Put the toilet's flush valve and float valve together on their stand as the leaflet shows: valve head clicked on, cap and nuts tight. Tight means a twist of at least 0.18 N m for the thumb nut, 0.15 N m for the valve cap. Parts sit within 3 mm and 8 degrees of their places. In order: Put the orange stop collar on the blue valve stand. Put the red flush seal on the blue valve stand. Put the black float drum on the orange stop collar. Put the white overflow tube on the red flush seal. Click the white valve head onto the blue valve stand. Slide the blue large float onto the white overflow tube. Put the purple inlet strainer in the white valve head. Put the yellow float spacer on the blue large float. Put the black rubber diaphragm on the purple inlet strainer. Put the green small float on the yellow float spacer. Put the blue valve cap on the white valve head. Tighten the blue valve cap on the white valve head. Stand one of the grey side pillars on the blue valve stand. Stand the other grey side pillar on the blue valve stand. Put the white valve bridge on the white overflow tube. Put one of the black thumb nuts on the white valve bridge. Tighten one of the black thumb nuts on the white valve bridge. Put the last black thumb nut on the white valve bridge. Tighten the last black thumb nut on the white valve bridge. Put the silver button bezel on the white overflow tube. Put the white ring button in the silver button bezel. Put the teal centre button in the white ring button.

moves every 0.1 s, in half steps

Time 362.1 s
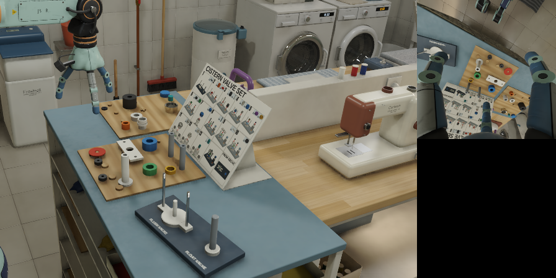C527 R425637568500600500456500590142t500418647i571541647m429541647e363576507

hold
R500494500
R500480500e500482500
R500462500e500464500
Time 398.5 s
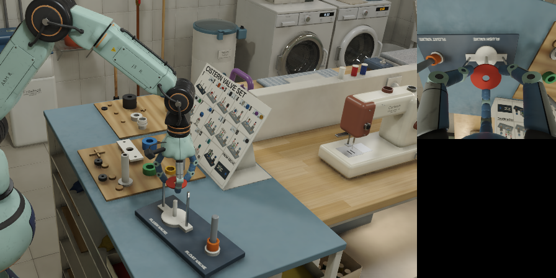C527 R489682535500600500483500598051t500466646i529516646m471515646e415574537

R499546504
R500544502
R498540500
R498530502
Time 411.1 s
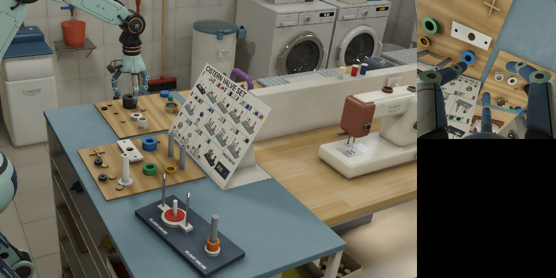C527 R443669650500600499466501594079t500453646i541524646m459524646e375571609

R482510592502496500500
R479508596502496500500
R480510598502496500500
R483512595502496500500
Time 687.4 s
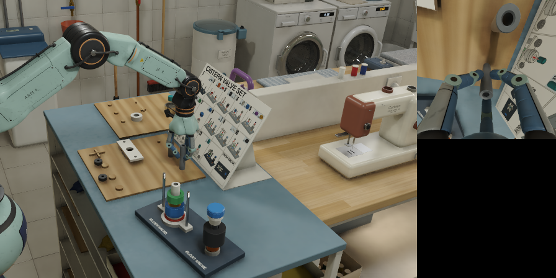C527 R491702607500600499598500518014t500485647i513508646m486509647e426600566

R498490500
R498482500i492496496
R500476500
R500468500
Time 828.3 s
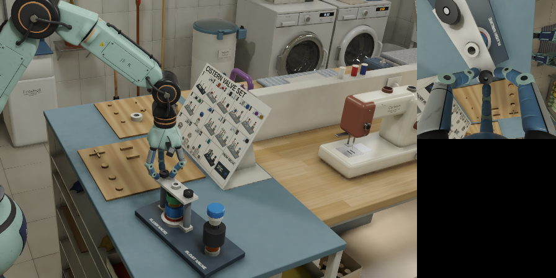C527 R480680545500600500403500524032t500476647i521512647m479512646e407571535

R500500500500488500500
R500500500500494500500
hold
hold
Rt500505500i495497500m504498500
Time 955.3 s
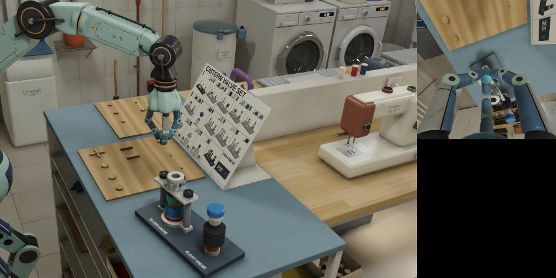C527 R478663565500600500594500466017t500483646i514508646m485508646e394588583

B503470500
B503472500
B503474500
B503474500
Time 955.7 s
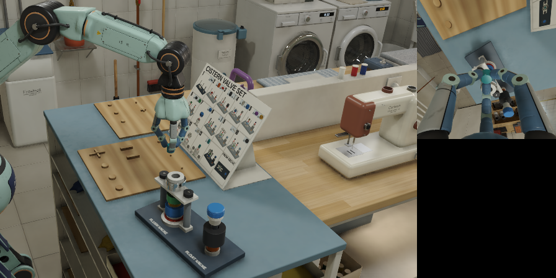C527 R484663553500600500594500466017t500483646i514508646m485508646e400588572

B502476500
B502479500
B502480500
B502481500
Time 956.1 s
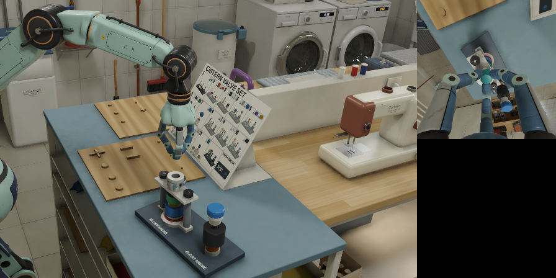C527 R489663545500600500594500466017t500483646i514508646m485508646e404588563

B501484500
B501486500
B501487500
B501489500
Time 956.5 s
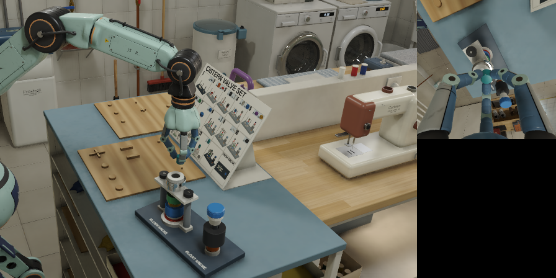C527 R492663539500600500594500466017t500483646i514508646m485508646e407588557

B501492500
B501493500
B501495500
hold
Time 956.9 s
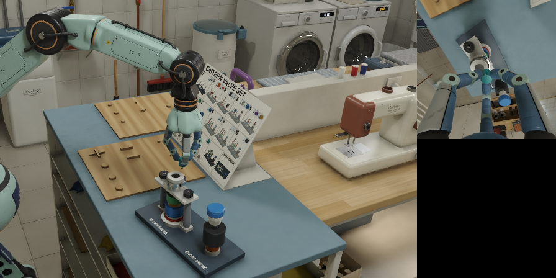C527 R493663537500600500594500466017t500483646i514508646m485508646e409588555

hold
hold
R496502499
R495504497
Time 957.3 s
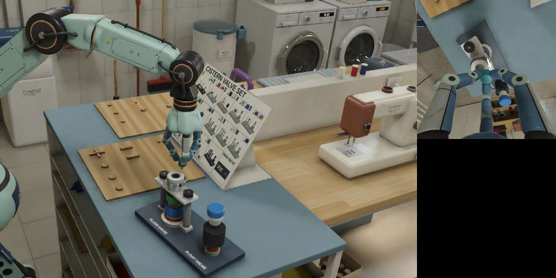C527 R493663537500600500594500466017t500483646i514508646m485508646e409588555

R489504496
R482506496
R482510496
R485512495
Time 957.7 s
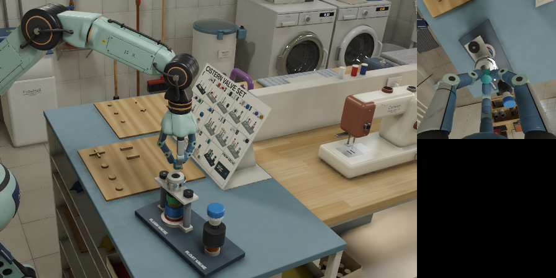C527 R489665536500600500594500466017t500483646i514508646m485508646e407585555

R491514496
R494514499
R500510500
R502506500
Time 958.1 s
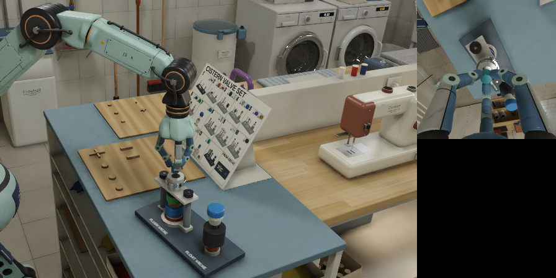C527 R488667536500600500594500466017t500483646i514508646m485508646e406585555

hold
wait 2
R500502500
R500504500
R500506500
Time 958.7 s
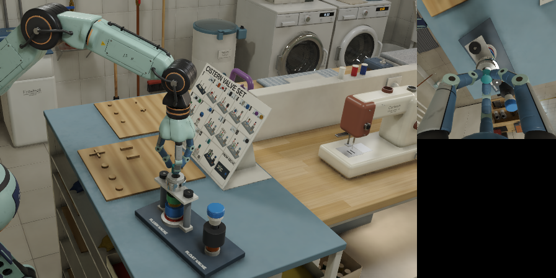C527 R489668536500600500594500466017t500483646i514508646m485508646e406585555

R500508500
R500508500
hold
R500502500
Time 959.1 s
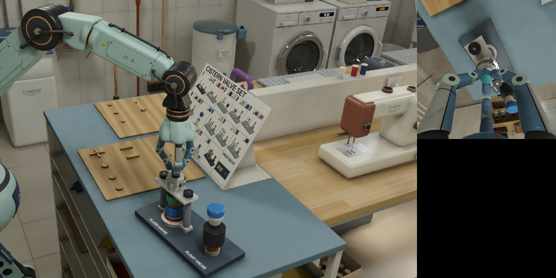C527 R489670536499600500594500466017t500483646i514508646m485508646e407585555

R500502500
hold
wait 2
R502502498
hold
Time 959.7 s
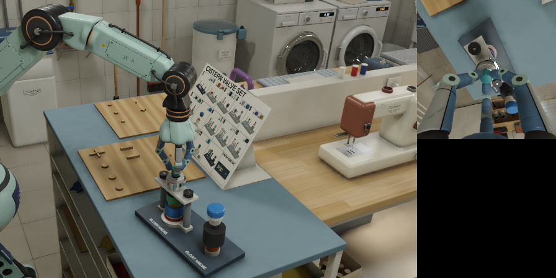C527 R489670536500600500594500466017t500483646i514508646m485508646e407586555

R502502498
hold
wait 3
R500502500
hold
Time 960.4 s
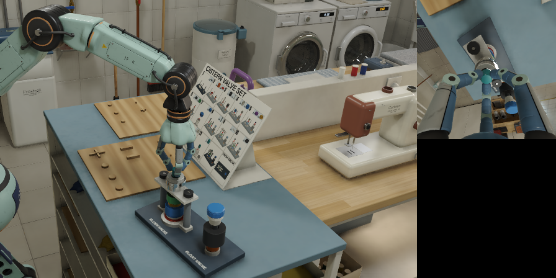C527 R489670536500600500594500466017t500483646i514508646m485508646e407586554

R500502500
R500502500
R500504498
R500504498
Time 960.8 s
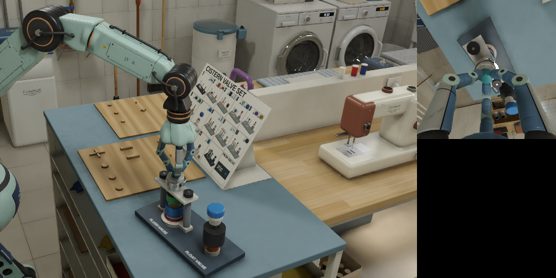C527 R489671536500600500594500466017t500483646i514508646m485508646e407586554

R500504500
R500504502
R500504500
R500504500
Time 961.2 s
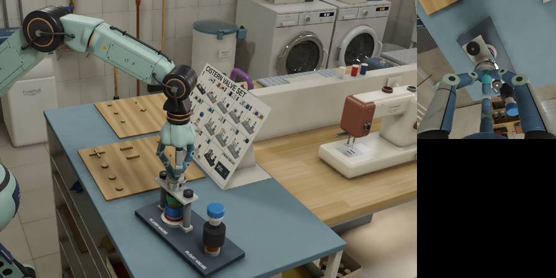C527 R489672536500600500594500466017t500483646i514508646m485508646e407586554

R502504500
R502504500
hold
R500502500
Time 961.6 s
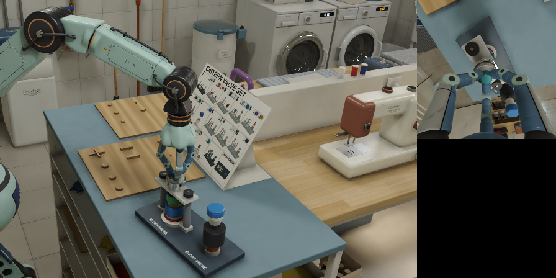C527 R489673535499600500594500466017t500483646i514508646m485508646e408587554

Rt500508496i492495496
hold
hold
Rt500504498i496498498m504498498
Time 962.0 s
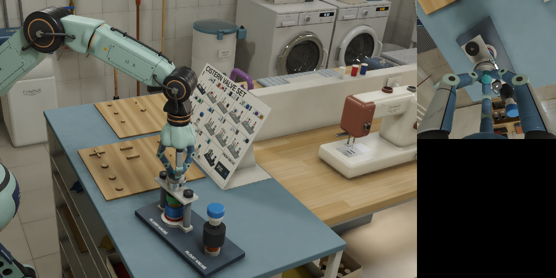C527 R489673535500600500594500466017t500484646i514508646m485509646e408587554

Rt500499500i499500500m500499500
Rt500498500i502501500m498501500
Rt500496500i504502500m497502500
Rt500492500i508504500m493504500
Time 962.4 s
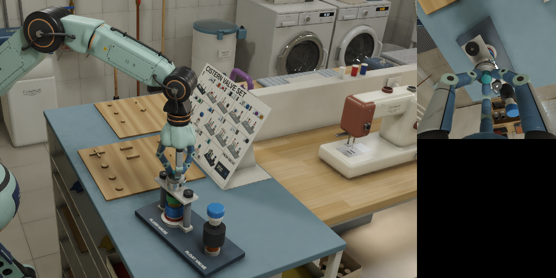C527 R489673535500600500594500466020t500482646i515509646m484509646e408587554

Ri508505500m492505500
Ri508505500m493505500
Rm494504501
Ri500500501m498501501
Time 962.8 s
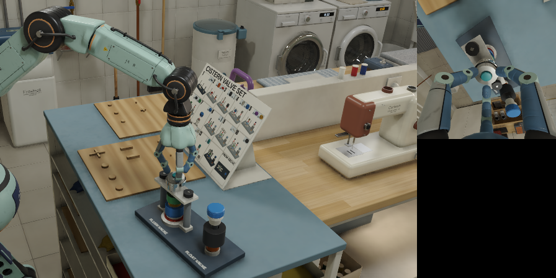C527 R489673535500600500594500466038t500474646i524514646m476514646e408587554

Rm501499500
Rm503498500
hold
hold
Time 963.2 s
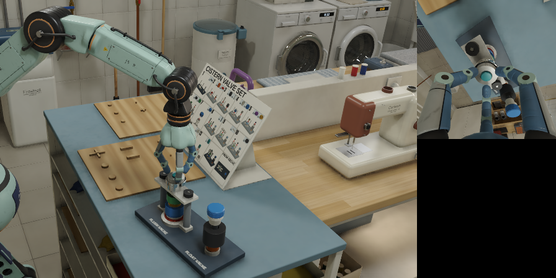C527 R489673535500600500594500466037t500474646i523513647m477513647e408587554

R500496500
R500490500t500499501m499500500
R500482502
R500474502t500498500i502501500m498501500
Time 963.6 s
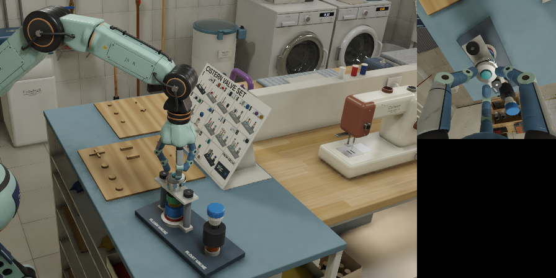C527 R489671536500600500594500466037t500473647i523513647m477513647e407586554

R498466502
R495458503t500495500i504503500m496503500
R487452512t500495500i504502500
R475454526t500495500i504503500m496503500
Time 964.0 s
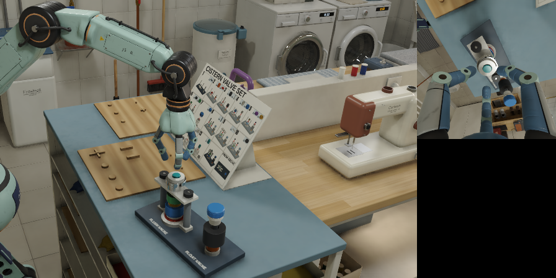C527 R488662537500600500594500466045t500469647i526515647m473515647e404583555

R458466538t500492500i507504500m493504500
R447482549t500495500i505503500m495502500
R442490556t500489500i510505500m490505500
R439494559t500496500i504502500m496502500
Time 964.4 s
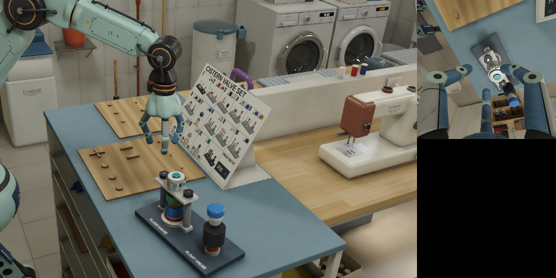C527 R479657546500600500594500466058t500462647i532519647m468518647e394574561

R442496556t500489500i511506500m489506500
R446494555t500496500i504503500m495503500
R449496549t500489500i510506500m490506500
R455500542t500495500i504503500m496503500
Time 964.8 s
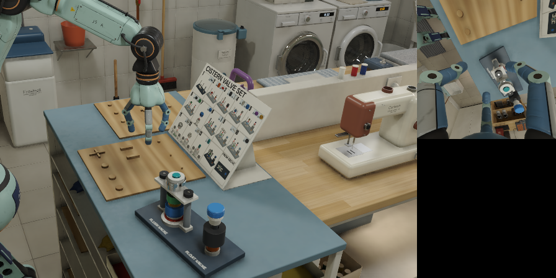C527 R466656559500600499594500466080t500452647i542524647m458524647e383567566

R460500537t500490500i509505500m491505500
R467498534t500495500i505503500m495503500
R471498531t500492500i507504500m493504500
R475498526i505503499m495503499
